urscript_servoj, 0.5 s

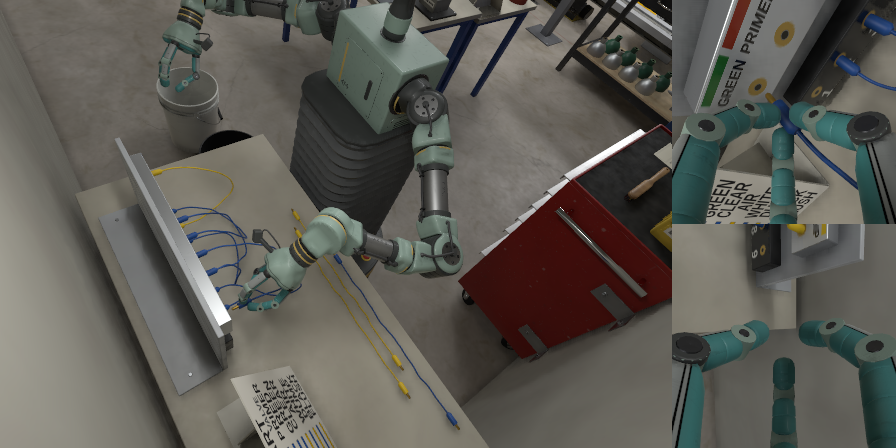R joints 63 56 -40 120 101 -88 100, 544 -215 294, 59 47 -66, 80 -45 40, 26, tips 0 -21 147, 18 11 146, -18 11 146. L joints 53 58 -44 107 70 -81 121, 628 369 199, 75 -2 -66, -36 -86 -37, 11, tips 0 13 146, 10 -6 145, -13 -9 147. Torso joints 362. Base. Camera 787 646 1018, -44 -35 -83, -81 55 20
servoj([1.1012, 0.9832, -0.6933, 2.0946, 1.7641, -1.5289, 1.7489]) # right
rq_move(208) # right
set_thumb([0.000, -0.021, 0.147]) # right
set_index([0.018, 0.011, 0.146]) # right
set_middle([-0.018, 0.011, 0.146]) # right
servoj([0.9299, 1.0177, -0.7611, 1.8640, 1.2212, -1.4190, 2.1144]) # left
rq_move(235) # left
set_thumb([0.000, 0.013, 0.146]) # left
set_index([0.010, -0.006, 0.145]) # left
set_middle([-0.013, -0.009, 0.147]) # left
set_torso([0.362])
set_base([0.000, 0.000, 0.0000])

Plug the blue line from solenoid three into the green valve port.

rq_move(207) # right
set_index([0.018, 0.010, 0.146]) # right
set_middle([-0.018, 0.010, 0.147]) # right
servoj([0.9424, 0.9919, -0.7623, 1.8072, 1.2170, -1.4011, 2.0714]) # left
rq_move(255) # left
set_thumb([0.000, 0.011, 0.145]) # left
set_middle([-0.010, -0.004, 0.145]) # left
